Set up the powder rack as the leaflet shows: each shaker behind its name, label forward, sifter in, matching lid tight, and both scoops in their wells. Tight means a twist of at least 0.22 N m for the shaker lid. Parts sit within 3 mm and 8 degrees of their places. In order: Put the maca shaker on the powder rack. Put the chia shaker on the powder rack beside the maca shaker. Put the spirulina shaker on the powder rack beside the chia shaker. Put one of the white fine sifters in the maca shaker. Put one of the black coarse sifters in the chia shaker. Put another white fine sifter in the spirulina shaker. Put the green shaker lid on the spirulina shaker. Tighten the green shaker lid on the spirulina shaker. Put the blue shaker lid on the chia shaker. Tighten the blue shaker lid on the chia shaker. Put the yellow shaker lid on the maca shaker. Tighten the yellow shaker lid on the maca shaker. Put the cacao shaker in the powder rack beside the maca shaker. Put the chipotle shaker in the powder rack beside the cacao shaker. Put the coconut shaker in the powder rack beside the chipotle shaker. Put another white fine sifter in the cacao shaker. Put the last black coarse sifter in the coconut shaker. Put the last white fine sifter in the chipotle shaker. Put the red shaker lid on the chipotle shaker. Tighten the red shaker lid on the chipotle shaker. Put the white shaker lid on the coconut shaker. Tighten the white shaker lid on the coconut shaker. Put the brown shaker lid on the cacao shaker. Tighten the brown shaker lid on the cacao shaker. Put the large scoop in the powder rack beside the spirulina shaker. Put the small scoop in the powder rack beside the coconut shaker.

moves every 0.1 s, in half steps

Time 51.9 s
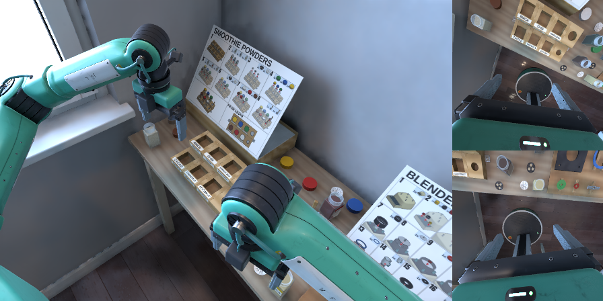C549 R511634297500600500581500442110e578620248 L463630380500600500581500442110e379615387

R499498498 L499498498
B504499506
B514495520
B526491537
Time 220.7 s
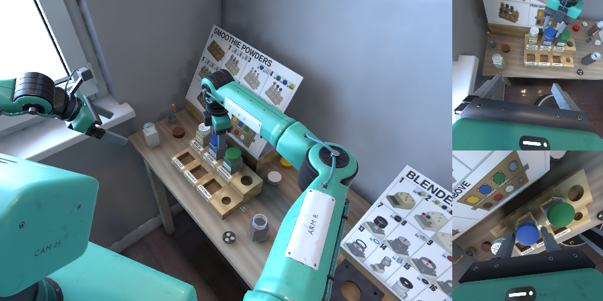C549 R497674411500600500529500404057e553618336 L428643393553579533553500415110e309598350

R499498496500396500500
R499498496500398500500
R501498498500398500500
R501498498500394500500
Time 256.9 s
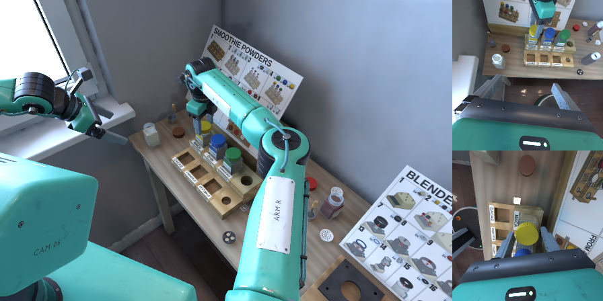C549 R485673426500600500550500586057e531615344 L428643393553579533553500415110e309598350

R501500498500432500500
R501498498500410500500
R501498498500398500500
R501498498500396500500
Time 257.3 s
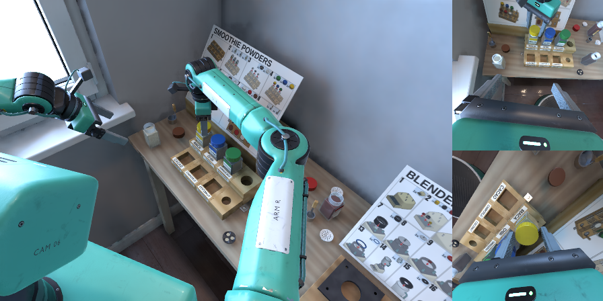C549 R485674426500600500484500599057e531615344 L428643393553579533553500415110e309598350

R501498496502396499500
R501498496502396501500
R503498497500396500500
R501498498500396500500
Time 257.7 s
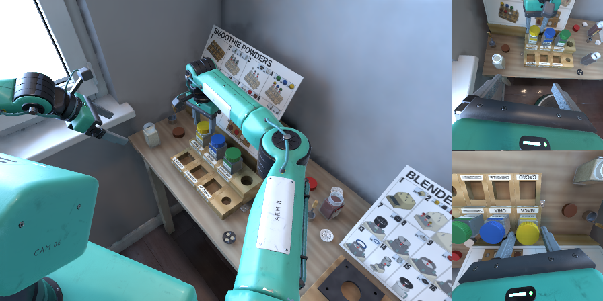C549 R485674426500600500418500557057e531615344 L428643393553579533553500415110e309598350

R501496498500398500500
R501496498500396500500
R501498496500396500500
R501498496500396500500
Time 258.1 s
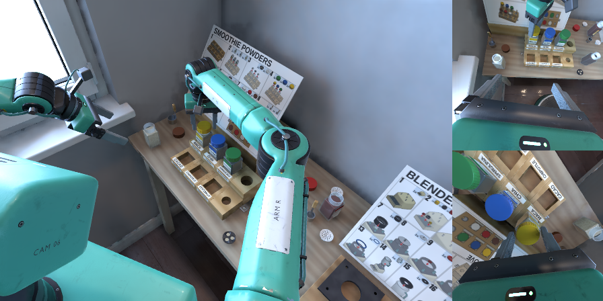C549 R485673426500600500400500491057e531615344 L428643393553579533553500415110e309598350

R503498497502398499500
R501498498502398499500
R501498498500398500500
R499498496498396501500
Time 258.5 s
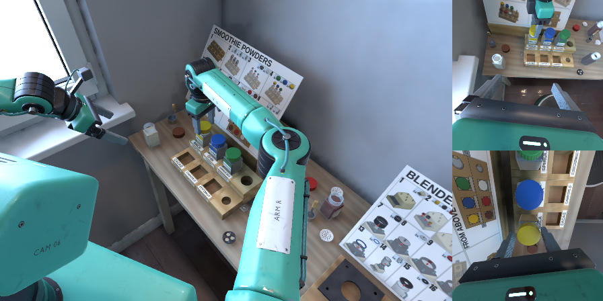C549 R485673426500600500445500417057e531615344 L428643393553579533553500415110e309598350

R501498496500396500500
R501498498500396500500
R501496498500396500500
R499496496500396500500
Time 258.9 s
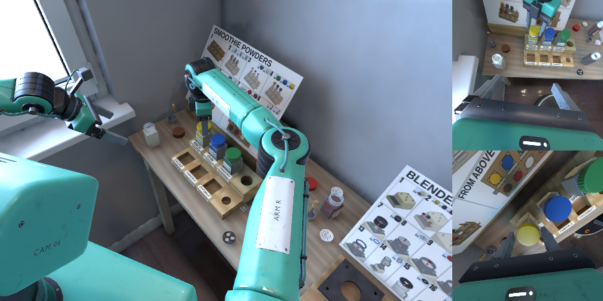C549 R485673426500600500511500401057e531615344 L428643393553579533553500415110e309598350

R501498498500396500500
R503498497500396500500
R501498498500396500500
R501498498500398500500
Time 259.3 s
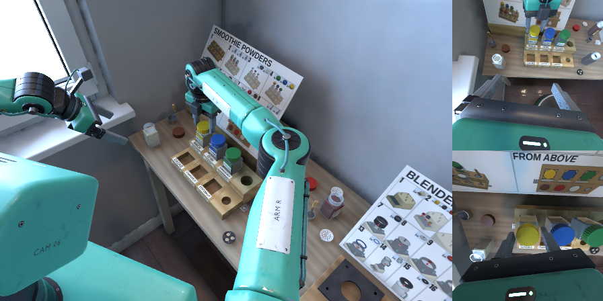C549 R485673426500600500579500438057e531615344 L428643393553579533553500415110e309598350

R501498496500396500500
R501498496500396500500
R501498498500414500500
R501498498500438500500
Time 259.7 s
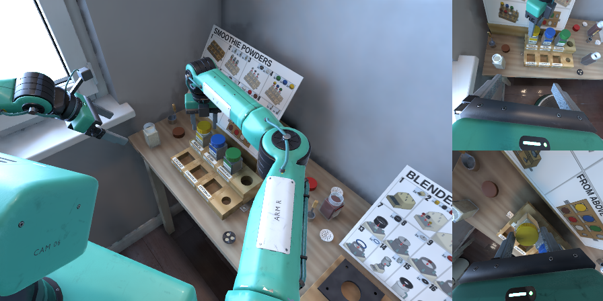C549 R485673426500600500599500514057e531615344 L428643393553579533553500415110e309598350

R501498498500464500500
hold
hold
R501498496500502500497
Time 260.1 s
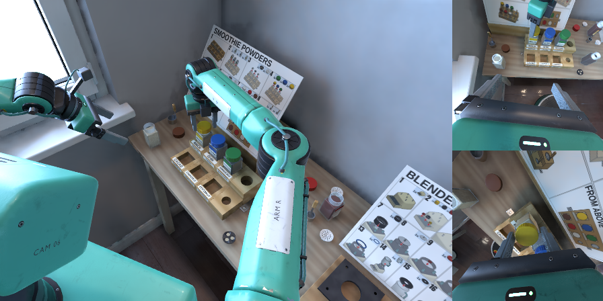C549 R485673426500600500597500524057e531615344 L428643393553579533553500415110e309598350

hold
R501498498500500500497
hold
R501498496500500500497
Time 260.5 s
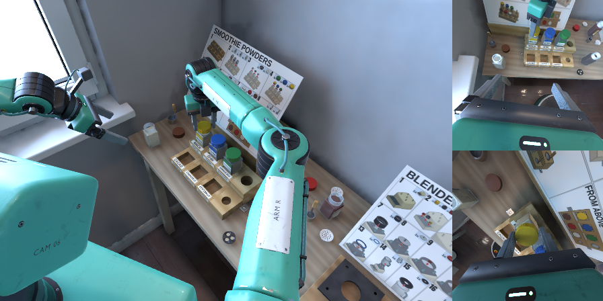C549 R485674426500600500597500524048e531615344 L428643393553579533553500415110e309598350

hold
R501498498502500499497
hold
R501498498500500500497
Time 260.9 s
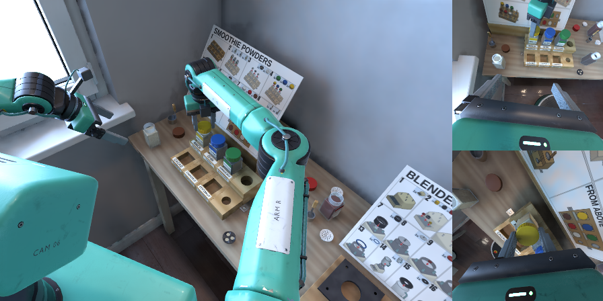C549 R485674426500600500597500524047e531615344 L428643393553579533553500415110e309598350

hold
hold
hold
R501498498500506500500
R501498498500520500500
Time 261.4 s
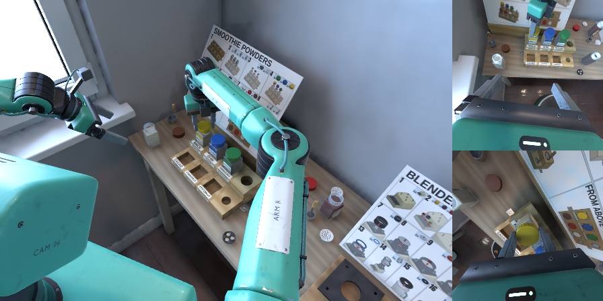C549 R485674426500600500597500524046e531615344 L428643393553579533553500415110e309598350

R501500498500540500500
R503502497500566500500
R503502497502584499500
R501502498502590499500
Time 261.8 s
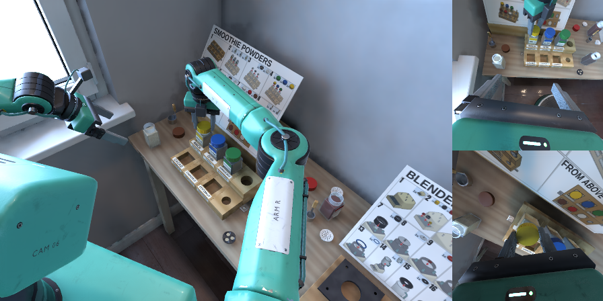C549 R485674426500600500599500485046e531615344 L428643393553579533553500415110e309598350

R501502498500592500500
R501502498501592502500
R501502498501592502500
R501502498500592500500
